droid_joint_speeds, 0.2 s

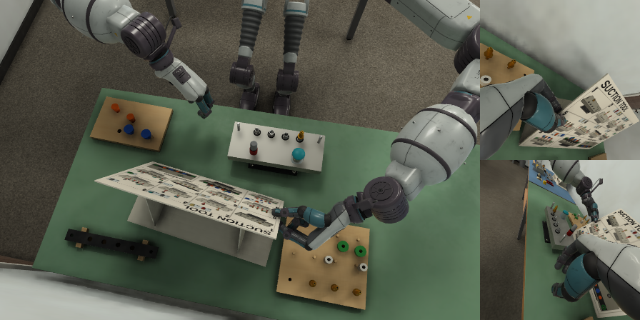R joints 123 68 -80 132 89 -59 8, 576 -148 899, 0 0 -100, 53 85 0, 32, tips 21 32 153, 34 84 155, 9 85 154. L joints -50 128 78 84 148 -38 42, 877 138 943, -21 -95 -21, -86 8 51, 0, tips 22 -51 153, 25 -68 155, 9 -56 79. Torso joints 276. Base. Camera 1052 104 1772, -35 -10 -93, -19 98 -3

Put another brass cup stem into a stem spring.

[0.00, 0.00, 0.00, 0.00, 0.00, 0.00, 0.00, 0.73, 0.000, 0.000, 0.000, 0.000, 0.000, 0.000, 0.000, 0.000, 0.000, 0.09, -0.13, -0.13, 0.29, -0.11, 0.27, 0.20, 1.00, 0.000, 0.000, 0.000, 0.000, 0.000, 0.000, 0.000, 0.000, 0.000, 0.000, 0.000, 0.000, 0.00]
